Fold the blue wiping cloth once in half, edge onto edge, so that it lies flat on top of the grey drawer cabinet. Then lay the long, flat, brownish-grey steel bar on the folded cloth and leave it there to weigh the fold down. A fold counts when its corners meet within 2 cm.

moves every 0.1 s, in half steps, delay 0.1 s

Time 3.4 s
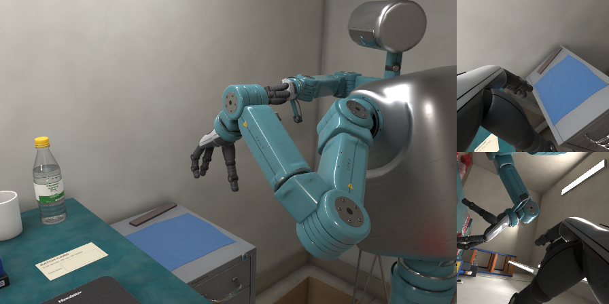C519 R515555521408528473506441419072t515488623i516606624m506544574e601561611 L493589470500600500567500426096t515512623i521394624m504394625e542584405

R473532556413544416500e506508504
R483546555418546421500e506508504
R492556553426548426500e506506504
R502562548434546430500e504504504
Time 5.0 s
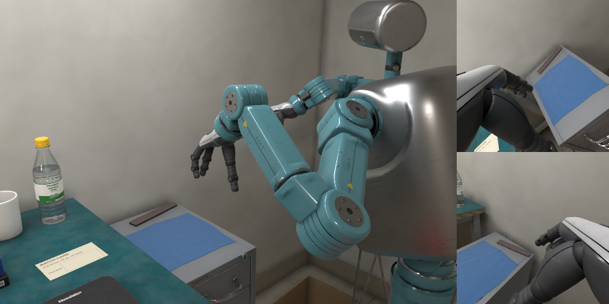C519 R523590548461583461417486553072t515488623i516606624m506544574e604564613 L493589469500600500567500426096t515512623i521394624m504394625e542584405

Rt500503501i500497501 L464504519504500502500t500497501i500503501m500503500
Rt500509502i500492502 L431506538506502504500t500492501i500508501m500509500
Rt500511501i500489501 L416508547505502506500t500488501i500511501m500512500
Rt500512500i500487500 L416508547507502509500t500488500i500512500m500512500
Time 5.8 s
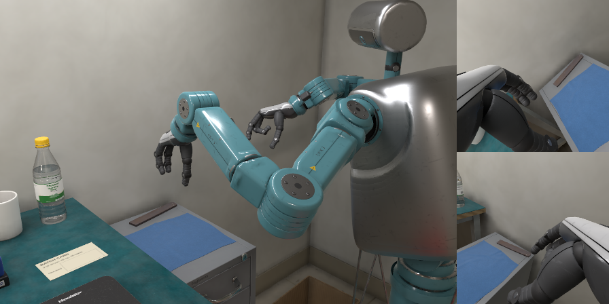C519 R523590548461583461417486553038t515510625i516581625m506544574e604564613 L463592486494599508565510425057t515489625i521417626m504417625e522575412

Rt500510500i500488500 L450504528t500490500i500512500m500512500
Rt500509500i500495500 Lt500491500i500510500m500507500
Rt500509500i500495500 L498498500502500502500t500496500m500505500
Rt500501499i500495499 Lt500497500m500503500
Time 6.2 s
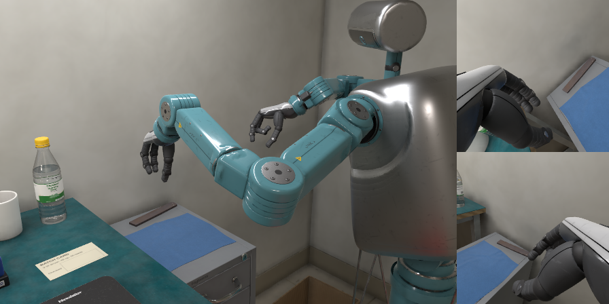C519 R523590548461583461417486553021t515521625i516571626m506543574e604564613 L456593490491599510564513424034t515478625i521430626m504429625e518573414

Rt500501500i499498500 Lt500500499i500502500m500501500
R500502500t500502500i500498500 L500502500t500499500i500501500m500501500
R500510500498500500500t501509499i501494499m500500498e496542500 L498510502t500497499i500502499m500501499e498514504
R498524502t500501500i500499500m499500500e490590495 L498526502t500491499i500506499m500503499e495544512
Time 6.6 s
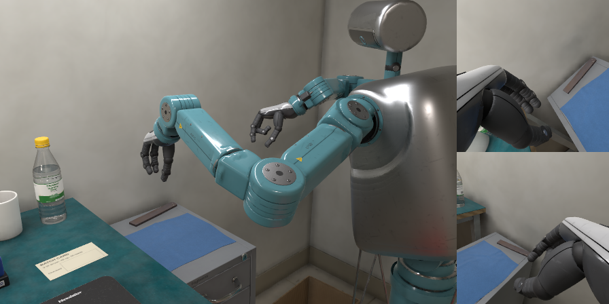C519 R523591547461583460417486553015t516525624i516567625m506543574e604567613 L456593490491599510564514425031t515477624i521432625m504431625e518574414

R498542504t499500500i499502500m500500501e485618491 L498542502498500498500t500499500i500499500m499500500e495570518
R498552502500500500500m500500501e483624485 L498550502t500496500i500502500m500502500e494580520
R500552498t500499500e483618483 L500552502t500503501i500496501m500499501e496580520
R500546500500500500500e483598485 L500546502e499572518
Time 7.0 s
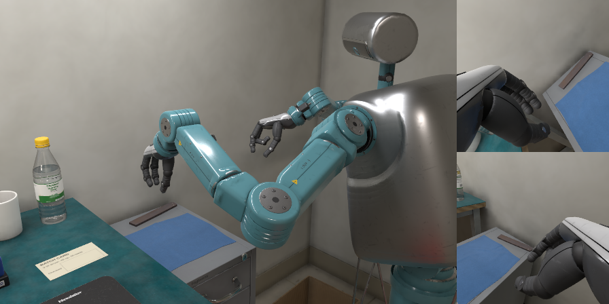C519 R523602548461583460416487553016t515525624i515568625m506543574e601592610 L456604490492599510564513424025t515473624i521434625m504432625e517590418

R500540500e483582489 L500540500e497564516
R500540500e481582486 L500540498i500499500e497564516
R500540498e479586482 L500540500e497566518
R500542498e482586478 L500542500e497568518
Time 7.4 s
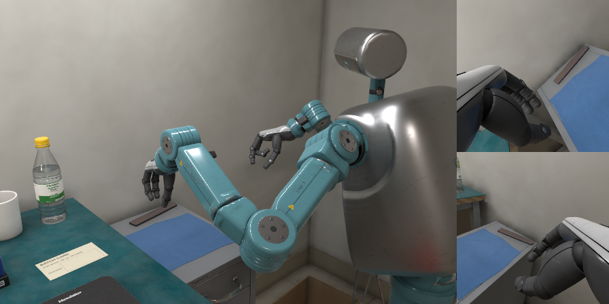C519 R523611548462583460416487553017t515524624i515569625m506543574e597611607 L456613490492599510564513424029t515475625i521431626m504431626e517604422

R500538498e482582476 L500538498e497564518
R500534498e480582470 L502534498e497562518
R502524498e475578466 L502524498502500500500e492558519
R502510498502500502500e483558462 Le493540515
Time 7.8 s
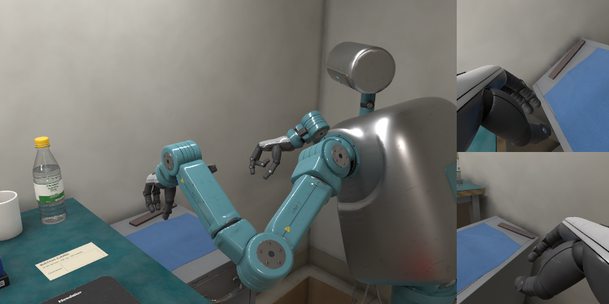C519 R523618548461583460416487553017t515524624i515569625m506543574e593628601 L456620490491599510564514425029t515475625i521431626m504431626e516618426

Re494528473
hold
hold
hold
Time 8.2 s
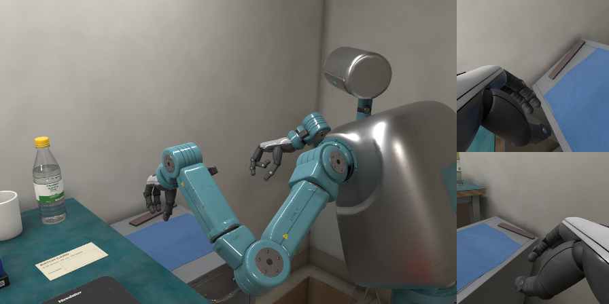C519 R523618548461583460417486553017t515524624i515569625m506543574e592632598 L456620490491599511564514425029t515475625i521431626m504431626e515619427

L519520532498500500500
L541540564496500498500
L548548578494500496500
L548548578494500496500
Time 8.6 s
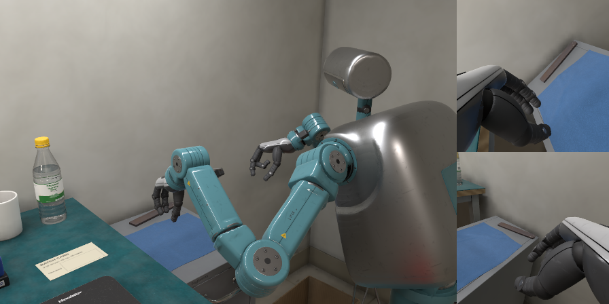C519 R523618548461583460417486553017t515524624i515569625m506543574e592632598 L463627500493599508564511424029t515475625i521431626m504431626e515619427

L548548578496500496500
L548546576496500496500
L548546578496500496500
L546546576496500496500
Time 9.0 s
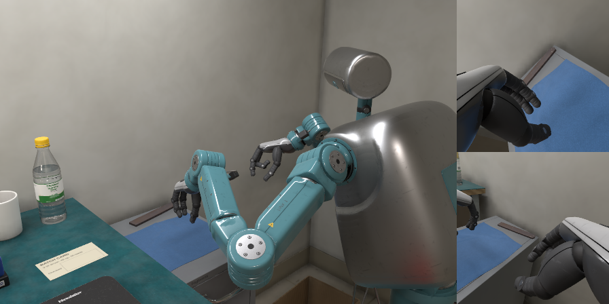C519 R523618548461583460417486553017t515524624i515569625m506543574e592632598 L473637517496600504565506424029t515475625i521431626m504431626e507612429

L541542568
L533538557498500498500
L522538550496500496500
L512542543496500496500e441336579
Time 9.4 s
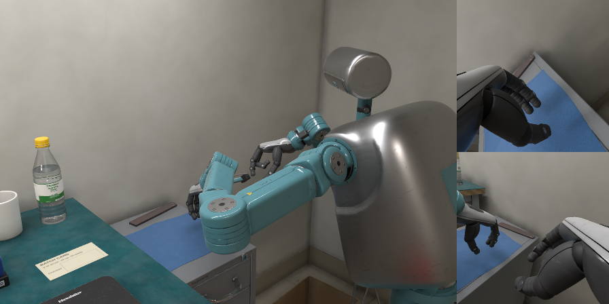C519 R523618548461583461417486553017t515524624i515569625m506543574e592632598 L480646530498600501565502424029t515475625i521431626m504431626e494589438

L507538535498500496500e460392575
L506522521
R500500498
hold
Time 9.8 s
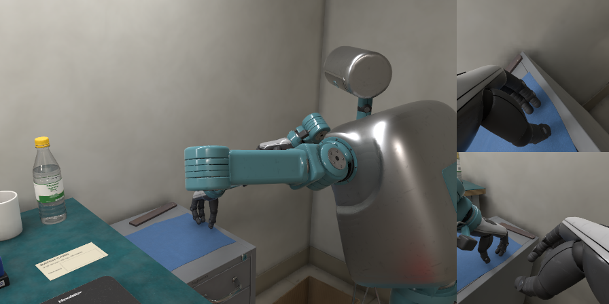C519 R523618547461583460417486553017t515524624i515569625m506543574e593632598 L482651534500600500565500424029t515475625i521431626m504431626e489575448

hold
hold
L500502500
L498510502
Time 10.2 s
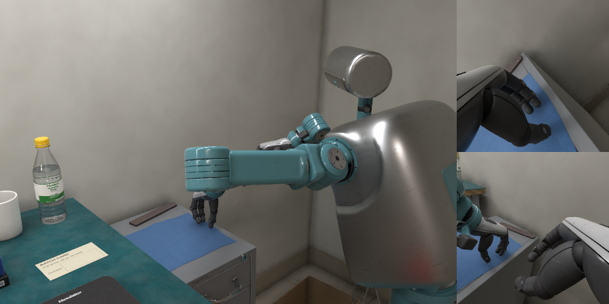C519 R523618547461583460417486553017t515524624i515569625m506543574e593632598 L482651534500600500565500424029t515475625i521431626m504431626e489575448

L498518502498500500500
L498516500
L500510500
L500508500
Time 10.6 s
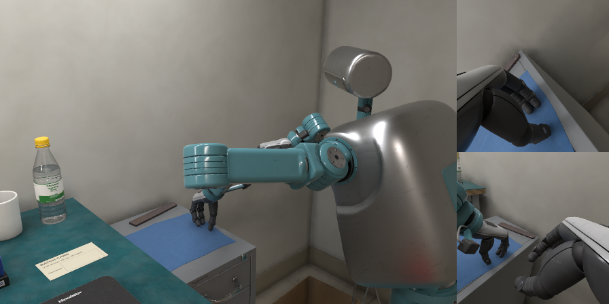C519 R523618547461583460417486553017t515524624i515569625m506543574e593632598 L481653535500600500565500424029t515475625i521432626m504431625e488575450

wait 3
L502506498m500499500
hold
Li501498500
hold
hold
L500506498i500498500
Lt500497500i500501500m500502500
Lt500495500i500503500m500505500
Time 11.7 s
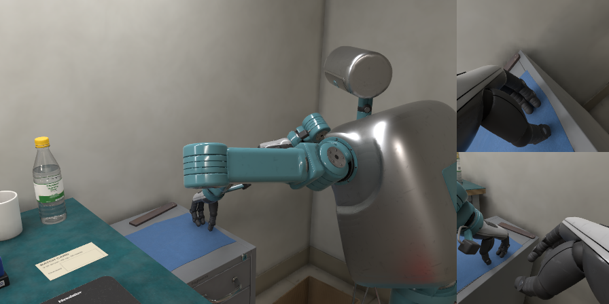C519 R523618547461583460417486553017t515524624i515569625m506543574e593632598 L481653535500600500565500424029t515475624i521431625m504431625e488574450

hold
Lt500494500i500504500m500505500
Li500504500m500505500
Lt500494499i500504500m500505500
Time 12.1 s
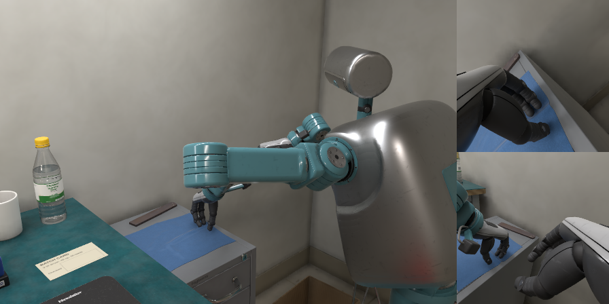C519 R523618547461583460417486553017t515524624i515569625m506543574e593632598 L481653535500600499565499424020t515472625i521436625m504438625e488574450

Lt501493499i500504500m500505500
Li500504500m500505500
L500504498t500495500i500504500m500505500
L500506498500500500500t500496500i500504500m500505500
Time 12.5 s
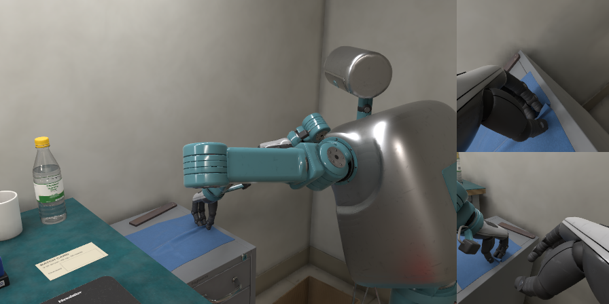C519 R523618547461583460417486553017t515524624i515569625m506543574e593632598 L481653535500600500565500424008t515465624i521441625m504444625e488574450

Lt500496500i500504500m500505500
Lt500495500i500504500m500505500
Lt500495500i500504500m500505500
Lt500493500i500504501m500505500
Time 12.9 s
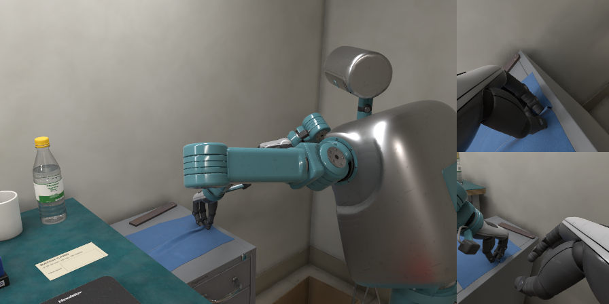C519 R523618547461583460417486553017t515524624i515569625m506543574e593632598 L481653535500600500565500424000t515463625i521446625m504450625e488574450

Lt500492499i500504500
Lt500491499i500506499
Lt501493498i500504499
L500506496t501487495i499508497m500505497
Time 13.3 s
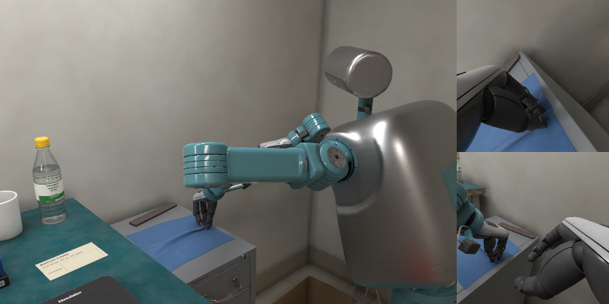C519 R523618547461583460417486553017t515524624i515569625m506543574e593632598 L481653535500600500565500424000t515462626i522448626m504451626e488574450

Lt502480493i498512496m501507497
L500506498t502478492i498513495m501507497
Lm501506497
hold
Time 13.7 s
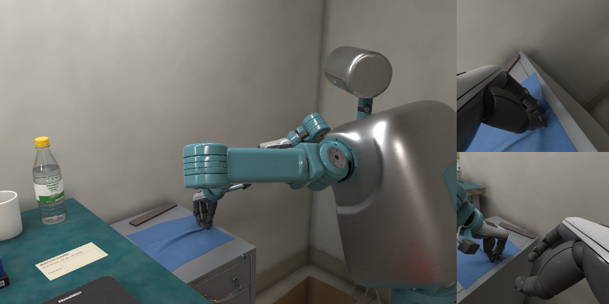C519 R523618547461583460417486553017t515524624i515569625m506543574e593632598 L481653535500600500565500424000t515462626i521449626m504453626e488574450

hold
L500492500
L500484498
L500478498
L500478498
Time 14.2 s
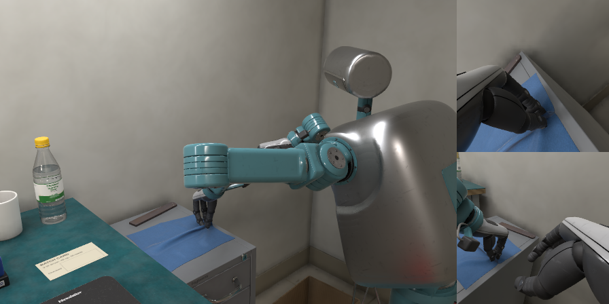C519 R523618547461583460417486553017t515524624i515569625m506543574e592632598 L481651535500600500565500424000t515462626i522449626m504453626e489574448

L500484500
hold
hold
hold
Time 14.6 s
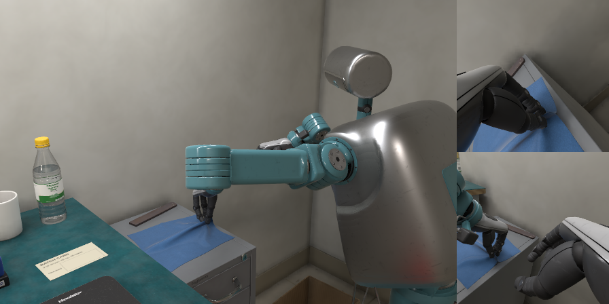C519 R523618547461583460417486553017t515524624i515569625m506543574e592632598 L481648535500600500565500424000t515462626i522449626m504453626e489574448

hold
Lt501485495i499506497m500500498
Lt500499498i500494500m500489500
Lt500508499i500487500m500484500
Lt500510499i500485500m500486500
Lt500510500i500489500m500491500
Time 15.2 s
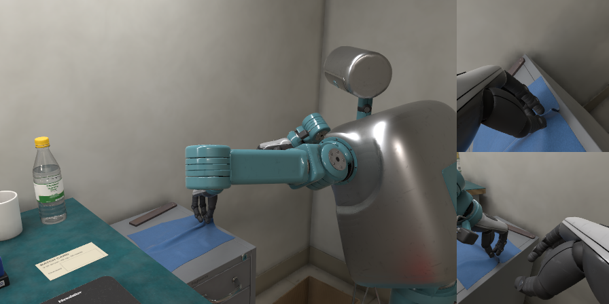C519 R523618547461583460417486553017t515524624i515569625m506543574e592632598 L481648535500600500565500424014t515467625i521439626m504439625e489574448

Lt500504500i500496500m500497500
Lm500499500
hold
hold
L496482498t500502500i500499500m500498500
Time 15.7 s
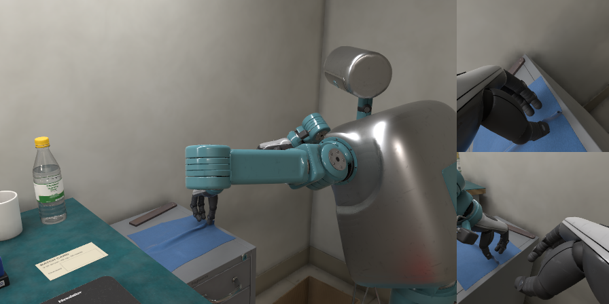C519 R523618547461583460417486553017t515524624i515569625m506543574e592632598 L481648535500600500565500424021t515471625i521435626m504435625e489574448

L491464491t500504500i500497500m500496500
L478462478
L463472465500500502500
L451484456502502502500e541654447
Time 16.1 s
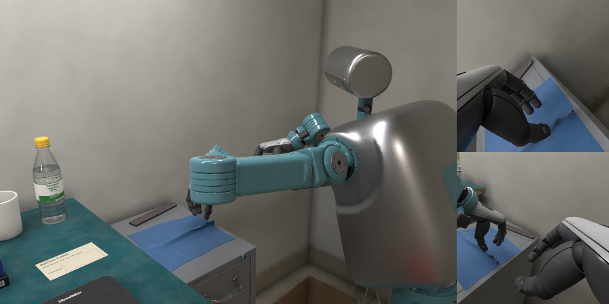C519 R523618547461583460417486553017t515524624i515569625m506543574e593632598 L476641530499600500565501424028t515475625i521432626m504432625e494585438

L446494449e547648464
L437502437e548606474
L433504434e540564481
L433514436
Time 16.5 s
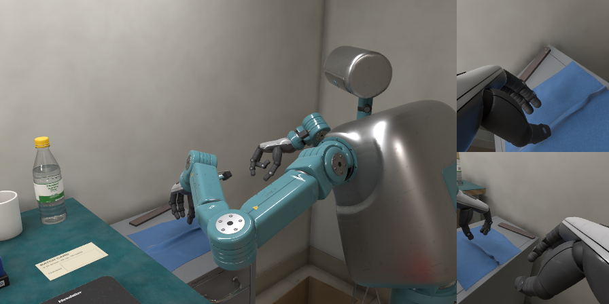C519 R523618547461583460417486553017t515524624i515569625m506543574e593632598 L464641518499600501564501423029t515475625i521432626m504431625e503610432

L433518438
L438522445
L442526451
L453530466
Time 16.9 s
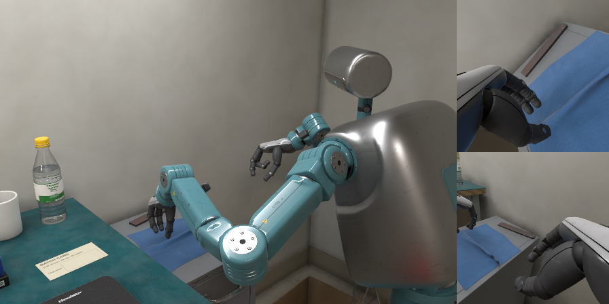C519 R523618547461583460417486553017t515524624i515569625m506543574e592632598 L450645506499600501564501423029t515475625i521432626m504431625e507615431

L463534481498498500500
L478526494
L490512499498500500500
hold
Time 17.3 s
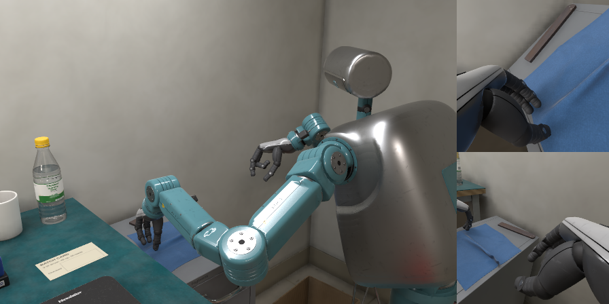C519 R523618547461583460417486553017t515524624i515569625m506543574e592632598 L445651503500600500565500424029t515475625i521432626m504431625e507615431

hold
hold
hold
R470518494498500498500e495486508
R441538485494500496500e487472515
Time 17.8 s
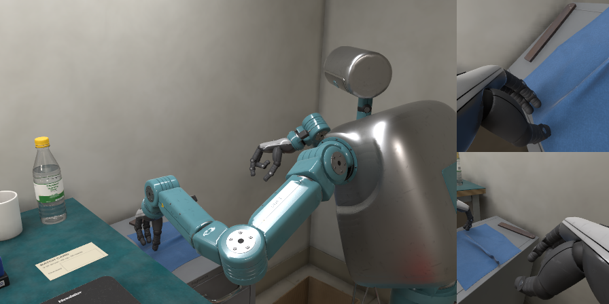C519 R521619547461583460416487553017t515524624i515569625m506543574e592631598 L445650503500600500565500424029t515475625i521432626m504431625e507614431

R429546482493500493500e481466514
R429544482493500493500e477462508
R427544482494500496500e476460502
R427544482494500496500e472458496
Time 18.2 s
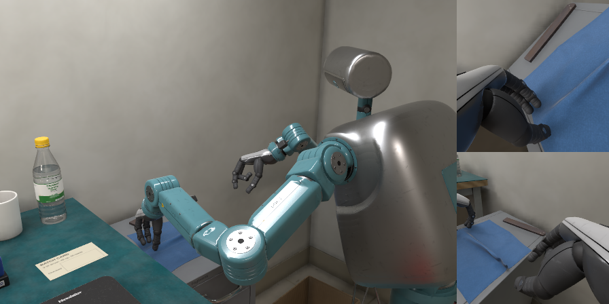C519 R506629543465583456416493554017t515524624i515569625m506543574e587623600 L445650503500600500565500424029t515475625i521432626m504431625e507614431

R429544482492500495500e471458490 L500500500
R431544482492500495500e469458483
R437542483494500496500e468458479
R443538483e470462475
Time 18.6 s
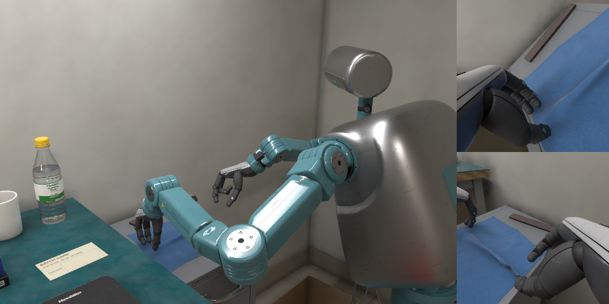C519 R491638539469582453416499554017t515524624i515569625m506543574e581614597 L445650503500600500565500424029t515475625i521432626m504431625e507614431

R453534484498500500500e474470472
R461532485498500500500e481486468
R471532488
R481530490
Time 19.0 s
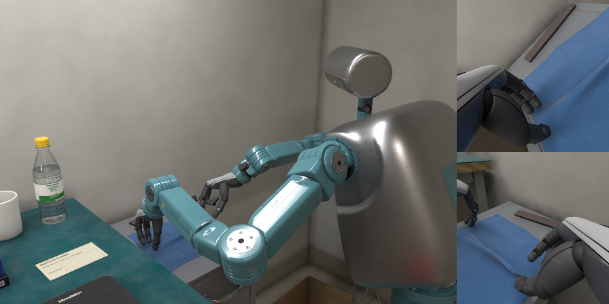C519 R483646535470582452416500554017t515524624i515569625m506543574e576610590 L445650503500600500565500424029t515475625i521432626m504431625e507614431

R488526495
R494526496
R498526498
R500524500
